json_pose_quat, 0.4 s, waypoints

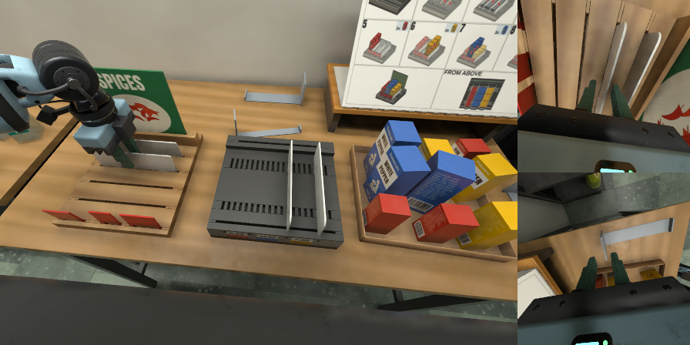R 511 -577 952, 0 0 -100, -100 2 0, 26. L 494 328 882, 0 0 -100, 100 -1 0, 28. Base. Camera 195 6 1277, 58 5 -81, 8 -100 0
{"right": {"position": [0.511, -0.577, 0.952], "rotation": [0.002, 0.701, -0.713, 0.000], "gripper": 0.026}, "left": {"position": [0.494, 0.328, 0.882], "rotation": [0.000, 0.712, 0.702, -0.002], "gripper": 0.028}, "base": [0.000, 0.000, 0.000]}

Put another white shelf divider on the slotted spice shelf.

{"left": {"gripper": 0.000}}
